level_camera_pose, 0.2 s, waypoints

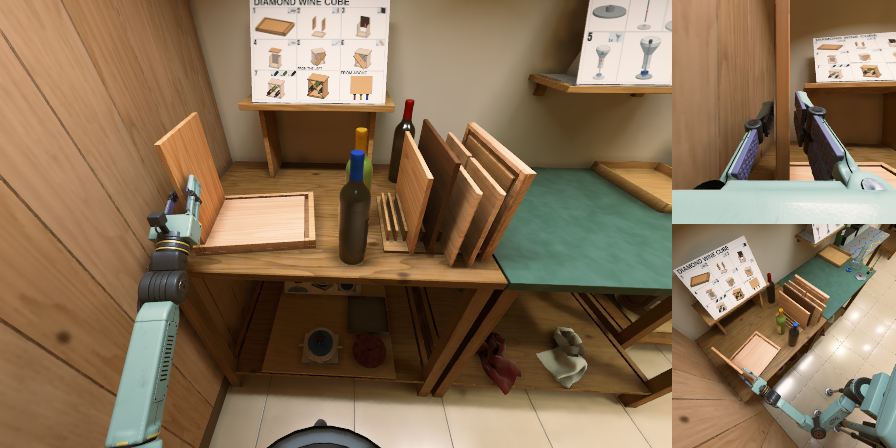R -366 316 540, -9 -43 90, 100 0 10, 27. Base. Camera 509, 0 63 78, 100 0 0
R409579385491457590600500510027 B500500500

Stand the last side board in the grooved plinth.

R410576372491458590600500510027
